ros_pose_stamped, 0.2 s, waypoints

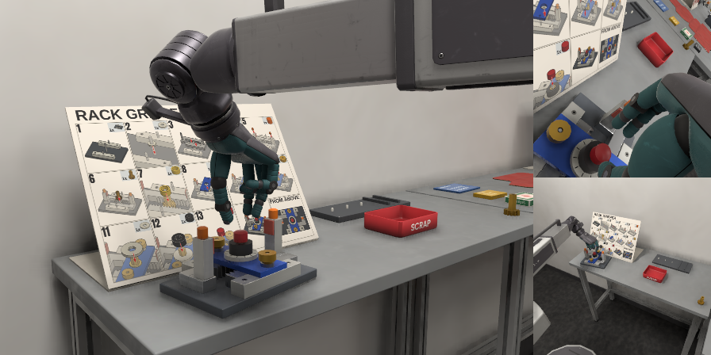R 698 24 115, 1 0 -100, 11 -99 0, 36, tips 15 22 122, 23 73 123, 6 73 123, -8 31 79, -18 32 71. Camera 166 489 280, 71 -69 -16, -70 -71 -1
pose: {position: {x: 0.6981, y: 0.0238, z: 0.1154}, orientation: {x: -0.998, y: -0.056, z: -0.005, w: 0.001}}
gripper: {position: 0.0357}
thumb: {thumb_x: 0.0149, thumb_y: 0.0222, thumb_z: 0.1224}
index: {index_x: 0.0233, index_y: 0.0730, index_z: 0.1230}
middle: {middle_x: 0.0062, middle_y: 0.0727, middle_z: 0.1230}
ring: {ring_x: -0.0083, ring_y: 0.0313, ring_z: 0.0786}
little: {little_x: -0.0182, little_y: 0.0321, little_z: 0.0709}

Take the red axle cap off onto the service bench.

pose: {position: {x: 0.6975, y: 0.0233, z: 0.1124}, orientation: {x: -1.000, y: -0.030, z: 0.001, w: 0.001}}
gripper: {position: 0.0359}
thumb: {thumb_x: 0.0148, thumb_y: 0.0222, thumb_z: 0.1224}
index: {index_x: 0.0233, index_y: 0.0732, index_z: 0.1230}
middle: {middle_x: 0.0062, middle_y: 0.0729, middle_z: 0.1230}
ring: {ring_x: -0.0084, ring_y: 0.0311, ring_z: 0.0783}
little: {little_x: -0.0176, little_y: 0.0323, little_z: 0.0710}
